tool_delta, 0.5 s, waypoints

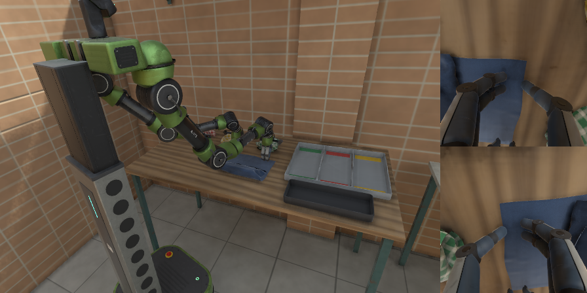R 212 741 1225, -1 100 -2, -48 -2 -88, 22, tips 0 -20 145, 12 19 146, -12 19 146. L 47 740 1323, -1 100 -2, 48 3 87, 23, tips 0 21 145, 12 -19 146, -12 -19 146. Base. Camera 771, -4 47 88, 100 8 0

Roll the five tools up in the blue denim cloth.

R501498517500500500501t500499501i500499500m500499500 L500499517500500500499t500499500i500501500m500500500
